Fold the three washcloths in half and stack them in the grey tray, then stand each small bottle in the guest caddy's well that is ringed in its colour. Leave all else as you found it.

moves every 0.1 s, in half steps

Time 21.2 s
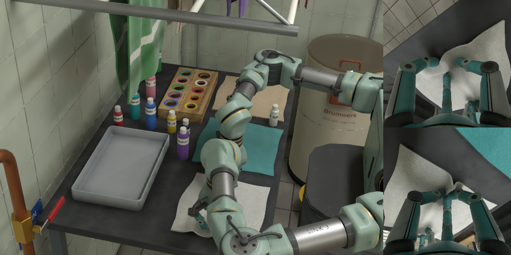C535 R533755537500600500597500477001t500488643i505505641m494504641e563692600 L522754494500600500403500523024t500522643i516491641m484490641e532703425

Li472517484m529518483
Lt500490497i489506496m512507495
Lt500498502i497500502m504501501
Lt500500503i501498504m501499503
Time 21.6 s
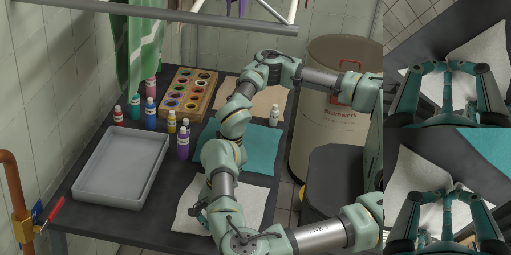C535 R533755537500600500597500477001t500488643i505505642m494504641e563692600 L523754494500600500403500523008t500515642i509496640m490496640e532703425

L502494499t500498502m502499503
L502490499i500499503m502500502
L501484502t500499501i500499503m501500502
L501480506t500501501i501499502m499499501
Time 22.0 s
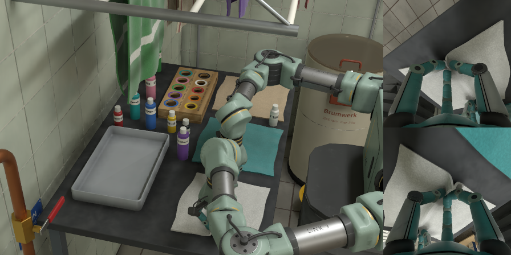C535 R533755537500600500597500477001t500488643i505505642m495504641e563692600 L522753494500600500403500523010t500514645i511494644m489494644e532702425

L499480512i502499501m499499501
L498484517497500499500t500501501i502499501m499499501
L497488520t500501501m498499501
L496494518t500501501i502499501
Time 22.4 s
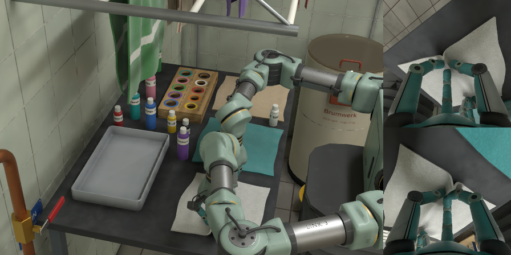C535 R533755537500600500597500477001t500488643i505505642m495504641e563692600 L522751497500600499403500523014t500515646i513493645m488493645e531700428

L496496514
hold
Lt500506500i505497501m494497501
Lt500514500i512493501m487493501
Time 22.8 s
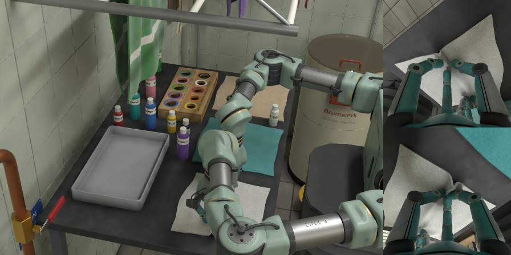C535 R533755537500600500597500477001t500488643i505505642m495504641e563692600 L521751498500600499403501523021t500519646i516491646m484491646e531700430

R503498501500500500500 Lt500516501i514492501m486492501
Lt500511500
Lt500505500
hold
Lm499499500
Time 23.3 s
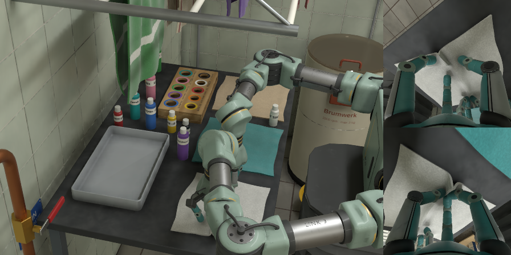C535 R533755537500600500597500477001t500488643i505505642m495504641e564692600 L521751498500600499403500523049t500533647i528483647m472484647e531700430

L504498500
L506502499
L510504497
L512508496
L510508497
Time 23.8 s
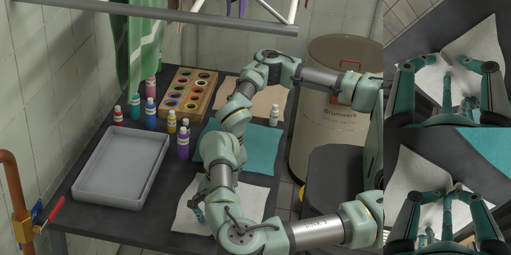C535 R533755537500600500597500477001t500488643i505505642m495504641e564692600 L522752498500600499403500523050t500533647i528483647m472484647e531701429

L508508498
L504508500
L503508501
L503508501
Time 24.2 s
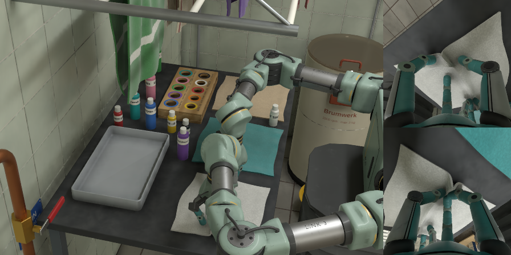C535 R533755537500600500597500477001t500488643i505505642m495504641e564692600 L523753497500600499403500523050t500533647i528483647m472484647e531702429

L502508499
L502508499
L502510499
L502508499t500498500i497502500m502501500
L502506499500500500500t500491498i489507497m511506497
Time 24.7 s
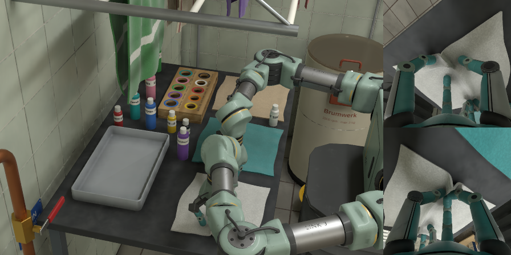C535 R533754537500600500597500477001t500488643i505505642m495504641e564692600 L523754497500600499403500523050t500533646i529483646m472484646e531702429

L501504497t500483494i478513491m521513491
L500504496t500473488i467519481m533519481
L502502495t500475488i470517481m530517481
L503500496t500485494i485509491m516509491
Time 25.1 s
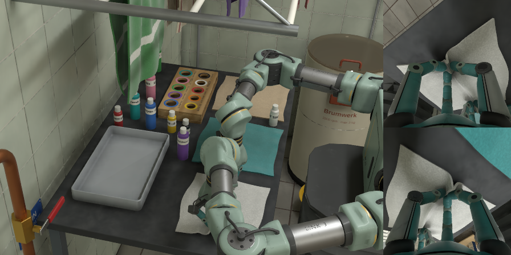C535 R533755537500600500597500477001t500488643i505505642m495504641e564692600 L523755497500600499403500523006t500514640i509496638m492496638e532703428

L503500496t500492498i490505496m510505497
L501504497t500493499i492504498m508504498
L502506495t500493498i492503498m507503498
L501506493500500500500t500495499i495502499m505502500
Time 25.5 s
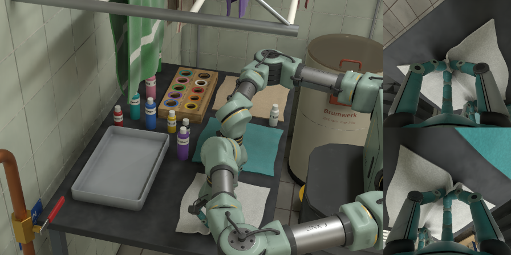C535 R533754537500600500597500477001t500488643i505505642m495504641e564692600 L523755497500600500403500523007t500514643i509496641m491496641e532703428

Lt500496500i497501500m503501501
L501506493t500498500i499500501m501500501
L500506491t500495498i494503498m505503498
L500506491t500491496i489506494m510506494
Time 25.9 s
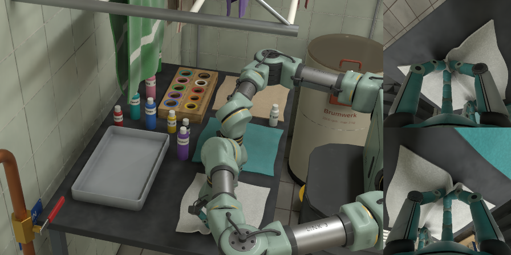C535 R533755537500600500597500477001t500488643i505505642m495504641e564692600 L523755496500600500403500524007t500514644i509495643m491495642e532703427

L500504491t500486493i483510489m517509490
L500504491t500478487i475514480m525514480
L501506490t500477486i474515478m526515479
L501506490t500477485m527515478
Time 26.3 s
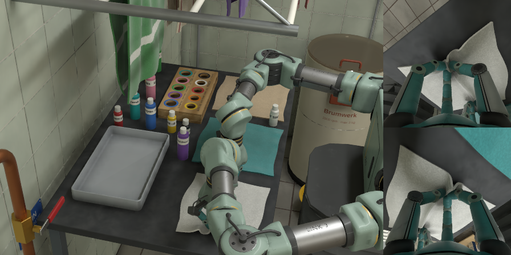C535 R533755537500600500597500477001t500488643i505505642m495504641e564692600 L522755496500600500403500524005t500512644i508495642m492495642e532703426

L501506490i474515477
L501504488
hold
L501506488
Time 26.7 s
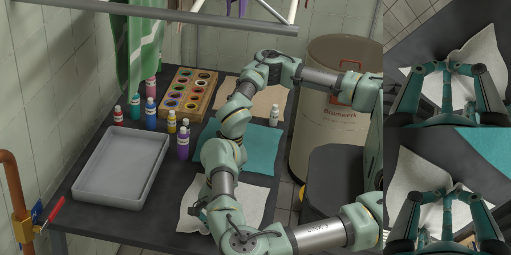C535 R533755537500600500597500477001t500488643i505505642m495504641e564692600 L522755495500600500403500524004t500512643i508495642m492495642e532703426

hold
hold
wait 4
R500494500 L500500491
R500486500 L501492493
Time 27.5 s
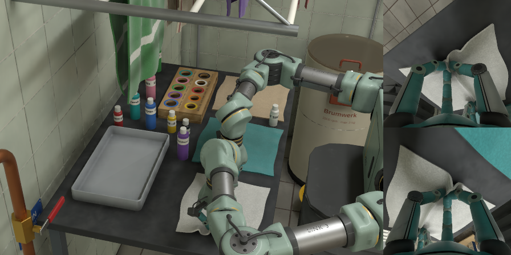C535 R533754537500600500597500477001t500488643i505505642m495504641e564692600 L522755495500600500403500524004t500512644i508495642m492495642e532703425

R499476498 L501480493
R499464498 L500468496
R500454500t500522486 L502456499
R502450499 L503450501
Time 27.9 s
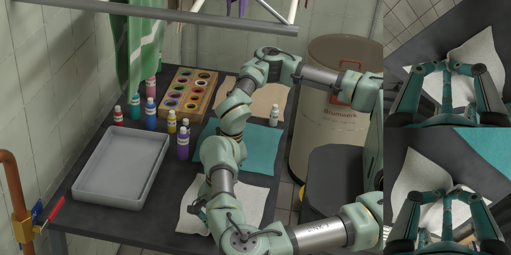C535 R532750537500600500597500477001t500488643i505505642m495504641e563689600 L522751494500600500403500523004t500512644i508495642m492495642e532700425

R502446499501500502500 L502446504499500503500
R500446500503500505500 L501446502500500504500
R500446500503500510500 L501444502502500508500
R500446500504500512500 L503446501502500512500
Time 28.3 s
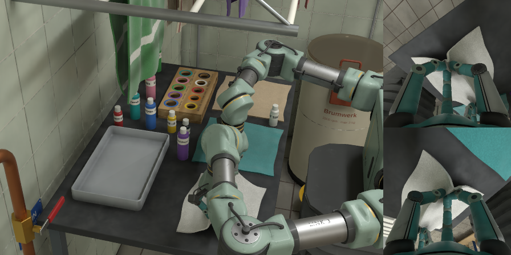C535 R532742537498600501597502477001t500488643i505505642m495504641e564683599 L522743494498600500403498523004t500512644i508495642m492495642e532695426

R501446502503502514500 L500446500503500514500
R501446502503500514500 L500446500503500514500
R499446503504500516500 L498446501504500516500
R496446502504500516500 L497446504504500516500t500477485
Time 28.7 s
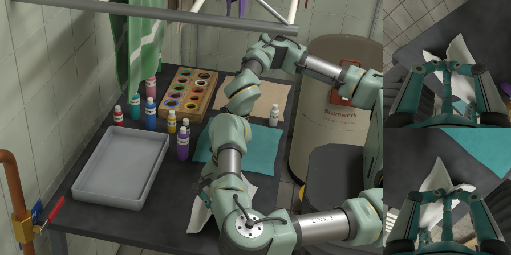C535 R531734537490599503597510477001t500488643i505505642m495504641e565677600 L521735494490600502403490523004t500512644i508496642m492496642e532689425

R496446502505500518500 L497446504503500519500
R496448505506500519500 L496448505504500520500i474515478
R492452507505500522500 L490452507505500522500
R488456511506500524500 L486456512506500524500
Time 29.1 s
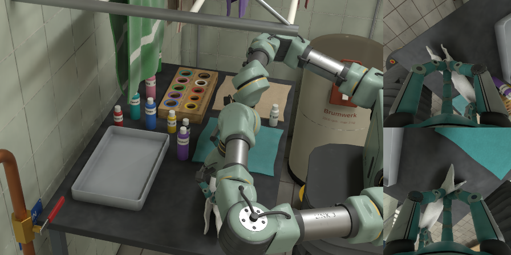C535 R530726537480598505595521477001t500488643i505505642m495504641e567671600 L520727495480598504405479523004t500512644i508496642m492496642e533684424

R482460517506500524500 L480460518506500524500
R476464522506500524500t500523485 L476464522504500525500
R473470526505500522500 L473470526503500523500
R470474528505500522500 L471474527505500522500
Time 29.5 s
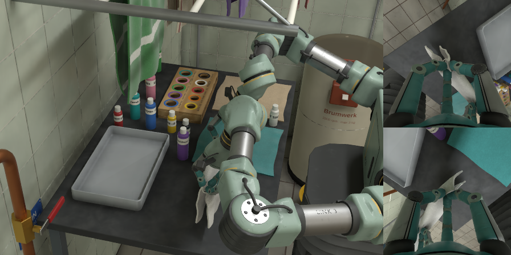C535 R526720540467594508592534478001t500488643i505505642m495504641e569667601 L516721498467594507408467522004t500512644i508496642m492496642e533680426

R468476529504500520500 L468476529504500520500
R466478530504500520500 L468478529506500519500
R469482531505500518500 L468482529503500519500
R471486530504500516500 L470486528504500516500
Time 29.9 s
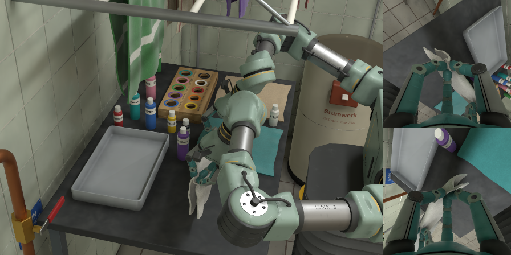C535 R520717545458590511587544479001t500488643i505505641m495503641e571665604 L510718503458590510412457521004t500513644i508496642m492496642e532679429

R476488522503500514500 L476488522503500514500
R482492517503500510500 L482492517503500510500
hold
R496496505502500504500 L496496505500500504500
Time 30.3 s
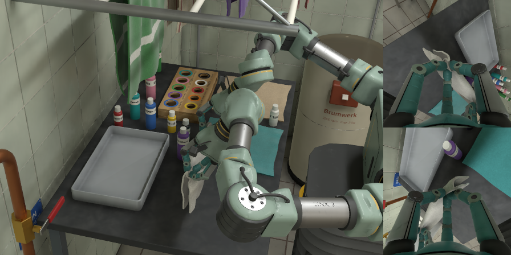C535 R516716548452587512585549480001t500488644i505505641m495503641e572665606 L506717506452587511415451520004t500513644i508496642m492496642e532678431

hold
hold
hold
hold
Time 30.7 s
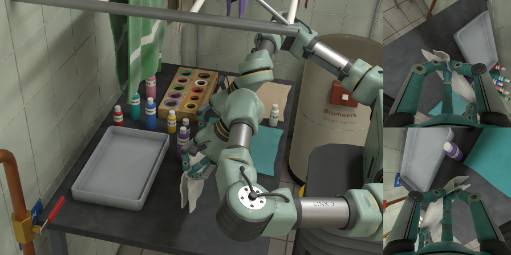C535 R516716549452587512584550480001t500488644i505505641m495503641e572665606 L506717506451587511416450521004t500513644i508496642m492496642e532678431

hold
hold
hold
hold
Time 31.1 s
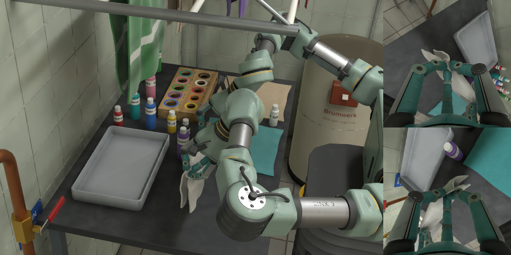C535 R516716549452587512584550480001t500488644i505505641m495503641e572665606 L506717506451587511416450521004t500513644i508496642m492496642e532678431

hold
hold
hold
hold
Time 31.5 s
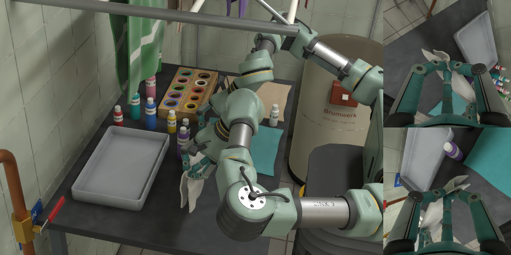C535 R516716549452587512584550480001t500488644i505505641m495503641e572665606 L506717506451587511416450521004t500513644i508496642m492496642e532678431

hold
hold
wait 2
R496496502499500503500 L496496500501500502500
R488494504500500504500 L488494502503500505500
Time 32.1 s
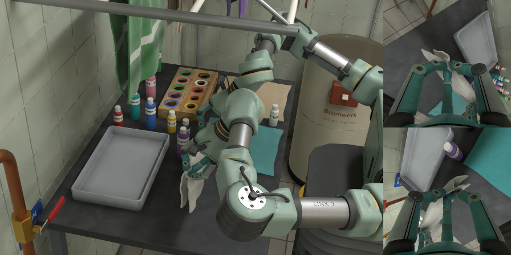C535 R516716549451587512584550480001t500488644i505505641m495503641e572665606 L506717506451587511416450521004t500513644i508496642m492496642e532678431

R476492506501500511500 L476492506503500510500
R464492508503500514500 L465490510503500514500e499500503
R456492510505500518500 L455490513505500518500e500496504
R448492512504500520500 L447488515504500520500e500492504
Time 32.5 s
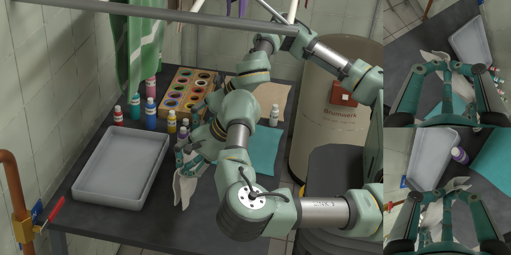C535 R511715550446583513581556481001t500488644i505505641m495503641e572666606 L500715508446583513419445520004t500513644i508496642m492497642e532678431

R444492514504500520500 L445488516505500522500e500492504
R443492517504500520500 L443488517505500522500e499494507
R444494519505500522500 L444492519505500522500e499496510
R445496521505500522500 L445494521507500521500e499498510
